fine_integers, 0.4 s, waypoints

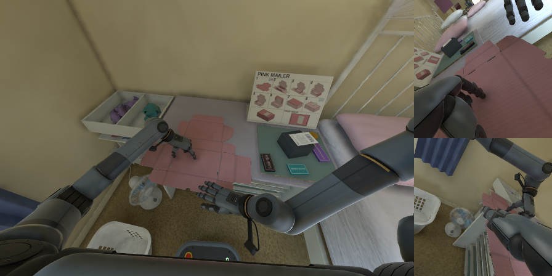R 279 -41 807, 5 7 -100, 53 84 8, 28, tips 58 103 74, 33 143 96, 6 153 101, -22 144 97. L 530 138 776, 0 -3 -100, -4 100 -3, 65, tips 17 11 122, 28 -97 126, 6 -44 75, -13 -40 66. Base. Head 3 48. Camera 128 4 1366, 67 3 -74, 5 -100 0
27933,-4103,80678,8658,29899,1204,2835,5823,10295,7381,3331,14254,9634,560,15305,10121,-2184,14394,9730,53005,13757,77617,-562,31370,-459,6459,1705,1090,12172,2813,-9683,12576,560,-4354,7463,-1313,-4050,6647,0,0,0,524,8385

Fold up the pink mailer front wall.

24780,-1264,76678,8693,29923,1217,2806,5897,10311,7365,3369,14284,9719,560,15270,10175,-2166,14306,9806,52944,13740,77053,-626,31400,-177,4929,1739,813,12168,2762,-9064,12734,560,-4355,7474,-1319,-4049,6657,-57,-1,-3,554,8383
